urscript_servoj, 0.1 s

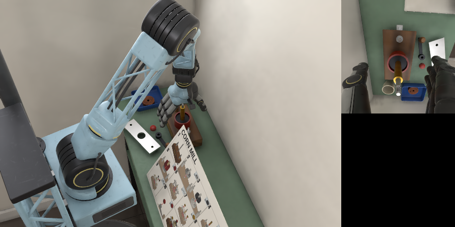R joints 6 33 34 126 -36 30 -113, 531 203 125, 0 2 -100, -98 19 0, 152, tips 0 -92 176, 30 95 177, 0 90 178, -30 90 178. Torso joints 543. Camera -52 -772 1482, 30 56 -77, 88 -48 -1
servoj([0.1063, 0.5773, 0.5947, 2.2076, -0.6288, 0.5160, -1.9767])
rq_move(0)
set_thumb([0.000, -0.092, 0.176])
set_index([0.030, 0.095, 0.177])
set_middle([0.000, 0.090, 0.178])
set_ring([-0.030, 0.090, 0.178])
set_torso([0.543])

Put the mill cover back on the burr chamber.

servoj([0.1112, 0.5726, 0.6007, 2.2074, -0.6234, 0.5210, -1.9811])
set_thumb([0.000, -0.090, 0.176])
set_index([0.030, 0.088, 0.178])
set_middle([0.000, 0.088, 0.178])
set_ring([-0.030, 0.088, 0.178])
